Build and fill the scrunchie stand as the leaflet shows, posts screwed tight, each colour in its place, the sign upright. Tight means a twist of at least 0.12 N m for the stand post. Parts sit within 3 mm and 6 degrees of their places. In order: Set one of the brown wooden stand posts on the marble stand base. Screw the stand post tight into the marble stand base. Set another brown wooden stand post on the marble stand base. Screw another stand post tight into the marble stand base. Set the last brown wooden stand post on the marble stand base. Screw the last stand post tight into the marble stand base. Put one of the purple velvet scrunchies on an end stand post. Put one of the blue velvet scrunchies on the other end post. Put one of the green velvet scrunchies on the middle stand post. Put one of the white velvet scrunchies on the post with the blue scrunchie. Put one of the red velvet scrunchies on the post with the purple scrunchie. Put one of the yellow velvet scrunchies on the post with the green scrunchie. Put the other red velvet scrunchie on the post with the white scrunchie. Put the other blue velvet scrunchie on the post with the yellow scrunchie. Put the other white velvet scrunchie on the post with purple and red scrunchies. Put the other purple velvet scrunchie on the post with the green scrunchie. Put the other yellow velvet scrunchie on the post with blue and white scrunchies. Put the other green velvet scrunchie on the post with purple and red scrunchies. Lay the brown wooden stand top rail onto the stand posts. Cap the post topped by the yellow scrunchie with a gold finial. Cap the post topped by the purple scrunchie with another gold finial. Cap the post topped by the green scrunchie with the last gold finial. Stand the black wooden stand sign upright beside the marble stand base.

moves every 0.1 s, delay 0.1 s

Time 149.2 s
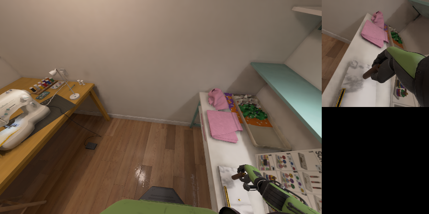C548 R612677278499600500547501589016t513532624i523564625m505561624r490542556e617582202 E505548

R500501500501519500500t505513496i499493498m501497499
R499501500501519500500t504512496m501498499
R500501501501520499500t504511496i499494498
R499501501500519499500t504511497
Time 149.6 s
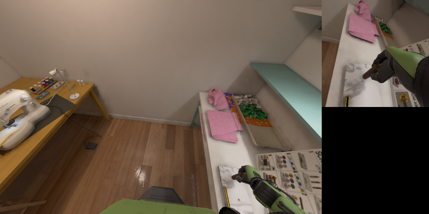C548 R612677278500600501570499572016t514532623i524564625m506561624r490543556e612591198 E505548

R499501501500519500500t504513496
R500501501500519500500t505515496i499492498m500496499
R500500501500519500500t505516495i498491497m500495498
R499500501500519500500t505517494i498489497m500494498
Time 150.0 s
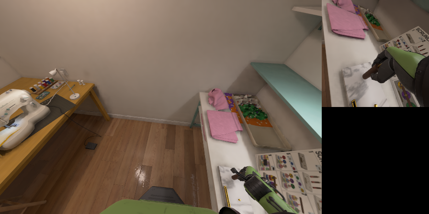C548 R612677278500600501587499550016t515532623i524564625m506561624r490543556e605600197 E505548

R500501502500519501500t504517495
R500501502499519501500
R500501501499519501500
R500501501500519501500t505516495i499491497
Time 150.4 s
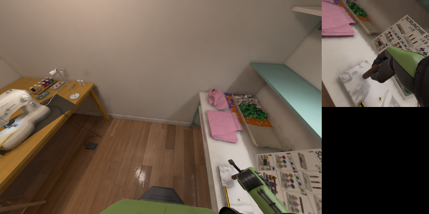C548 R612677278500600501597500524016t514532624i524564625m506561624r490543556e599609200 E505548

R501501501500519501500t505514496i499491498m500495499
R501500501500520500500t505512496i499492498m500496499
R500501501499520500500t504512497m500497499
R500501501499519500500t504510497i498493498m500498499
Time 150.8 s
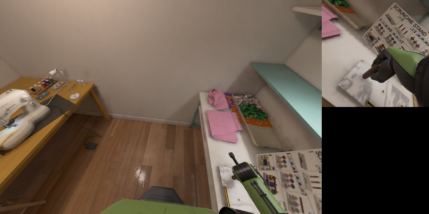C548 R612677278499600501600501495016t515532624i524564625m506561625r490543556e594616205 E505548

R500501501500519500500t504509498i498494499m500499500
R501501501500519500500t504508498m500499500
R500501501500519499500t503507498i499495498
R500501501499519499500i499495498m500500499
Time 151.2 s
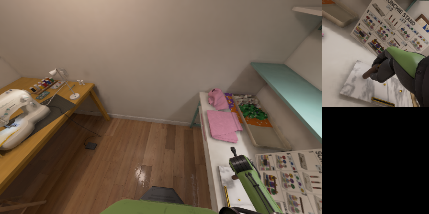C548 R612677278500600501595501468017t515531624i523565626m506561625r490543556e591620211 E505548

R500501501499517499500t503505499m500501500r500500501
R501501500499513499500t503507499m500499500
R501501500500508499500t503511497i499492498m500497499
Rt503514496i499491498m500495499
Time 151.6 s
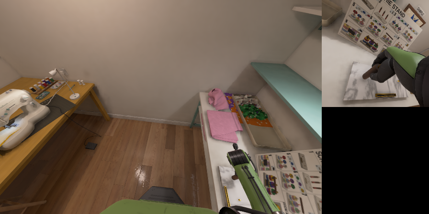C548 R612677278501600500587499450017t516531624i523564625m506562625r490543556e589623216 E505548

hold
Rt503513496r500500499
Rt503511497i499493498m500497499
Rt501506498i499496499m500499499
Rt500501500i499500500m500500499r500500501
Rt500499500i500502500m500502500r500500501
Rt500498500i500503500m500503500
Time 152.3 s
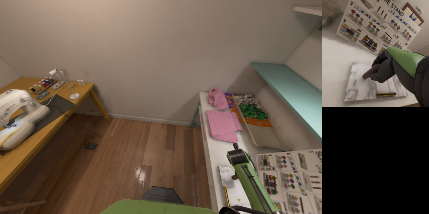C548 R612677278501600501587499450019t515530624i523565625m506562625r490543556e588623216 E505548

R500500500t500497500i500504500m500504501
Rt500492500i500508500m500509500r500499502
Rt500491500m500509500r500499505
Rt500493500r500498506
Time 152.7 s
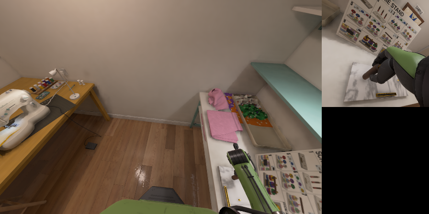C548 R612677278501600500587499450033t515523624i524572625m506570625r490542558e588623216 E505548

Rr500498506
Rr500499505
Rm500501500
hold
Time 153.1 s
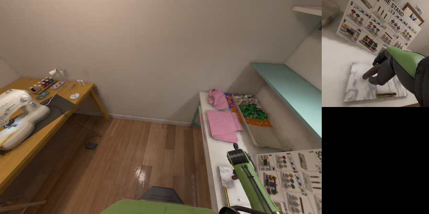C548 R612677278501600500587499450039t515520624i524574625m506573625r490540565e588623216 E505548

R500500500500498500500
R500500500500495501500
R500500499500490501500
R500500499500485501500
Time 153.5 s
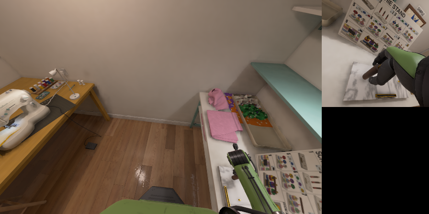C548 R612678278501600500590500457039t515520624i524574625m506574625r490540566e589622214 E505548

R500500500500482501500
R500500500500481501500
R500500500501481500500
R500499501501481500500
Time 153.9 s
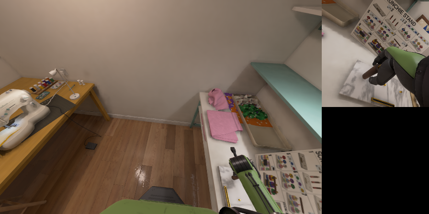C548 R612678278499600501598501483039t515520624i524574625m506574625r490540566e592618208 E505548

R500499501500481500500
R500500500500481500500
R499501500500481500500
R499501500500481500500
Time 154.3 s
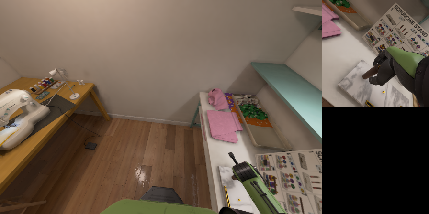C548 R612677278499600500599501511039t515520624i524574625m506574625r490540566e597612202 E505548

R500501500500481500500
R500500500501481499500
R500500500501482500500
R499500500500482500500
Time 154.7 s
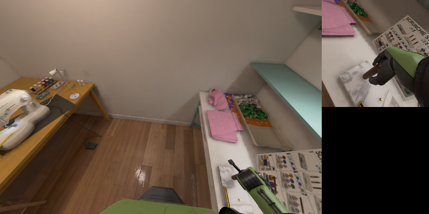C548 R612678278500600501592500538039t515520624i524574625m506574625r490540566e602605198 E505548

R499500499500481500500
R500500500500481500500
R500500500500481500500
R500500500500481500500
